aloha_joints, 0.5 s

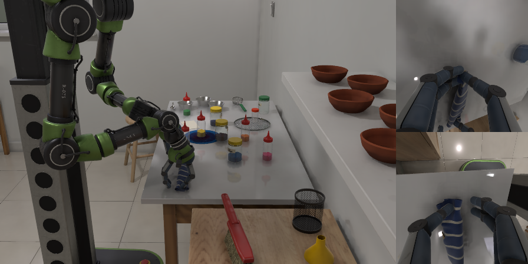R joints -32 -18 118 -13 -74 -152, 333 -78 24, -19 -2 -98, -98 -9 19, 31, tips 0 -24 146, 12 23 147, -12 23 147. L joints -48 -35 123 -57 -57 -107, 331 117 41, 37 3 -93, 93 8 37, 0, tips 0 6 143, 12 -5 145, -12 -7 145. Torso joints 618. Base. Camera 507 -1347 728, -7 93 -37, 100 7 -1
[-0.845, -0.615, 2.153, -0.998, -0.995, -1.875, 0.00, 0.000, 0.006, 0.143, 0.012, -0.005, 0.145, -0.012, -0.007, 0.145, -0.556, -0.310, 2.063, -0.230, -1.298, -2.661, 0.24, 0.000, -0.024, 0.146, 0.012, 0.023, 0.147, -0.012, 0.023, 0.147, 0.618, 0.000, 0.000, 0.000]

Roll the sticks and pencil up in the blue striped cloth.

[-0.975, -0.644, 2.105, -1.200, -1.052, -1.655, 0.00, 0.000, 0.003, 0.142, 0.012, -0.005, 0.144, -0.012, -0.003, 0.144, -0.556, -0.309, 2.061, -0.230, -1.298, -2.661, 0.25, 0.000, -0.025, 0.146, 0.012, 0.023, 0.147, -0.012, 0.024, 0.147, 0.618, 0.000, 0.000, 0.000]
